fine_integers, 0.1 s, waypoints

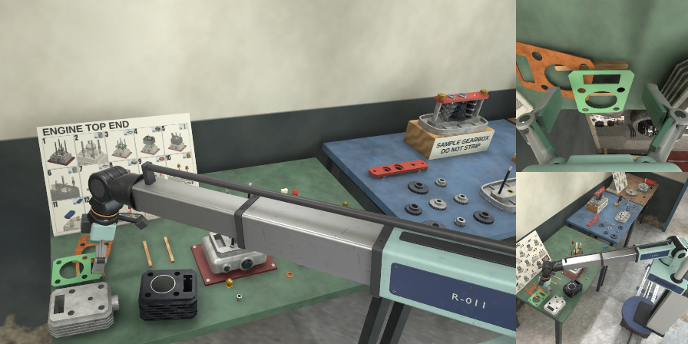R 781 626 44, 5 24 -97, -100 2 -5, 96. Base. Camera -109 606 850, 77 -35 -54, -36 -93 8
78119,62643,4373,-20551,20848,1962,9598,0,0,0

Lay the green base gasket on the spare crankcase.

78181,62685,4175,-20400,20917,1910,9600,-2,-30,-2
